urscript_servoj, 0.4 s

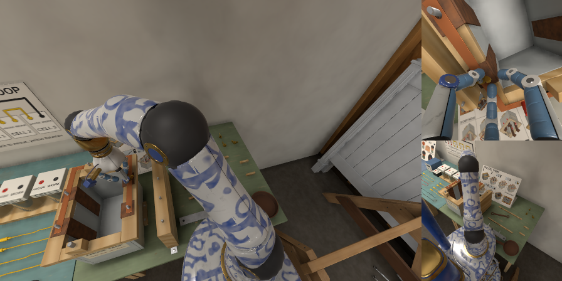R joints -42 27 4 90 -2 63 12, 412 342 227, 0 0 -100, 83 55 0, 24, tips 0 -22 147, 17 10 147, -16 9 147. Torso joints 530. Base. Camera 15 128 773, 64 -19 -74, -29 -96 0
servoj([-0.7264, 0.4758, 0.0615, 1.5672, -0.0329, 1.1005, 0.2102])
rq_move(212)
set_thumb([0.000, -0.022, 0.147])
set_index([0.017, 0.010, 0.147])
set_middle([-0.016, 0.009, 0.147])
set_torso([0.530])
set_base([0.000, 0.000, 0.0000])

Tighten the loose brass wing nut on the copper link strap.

servoj([-0.8139, 0.4882, -0.1065, 1.5506, 0.0532, 1.0996, 0.9302])
rq_move(255)
set_thumb([0.000, 0.002, 0.135])
set_index([-0.009, -0.005, 0.129])
set_middle([0.011, -0.007, 0.129])
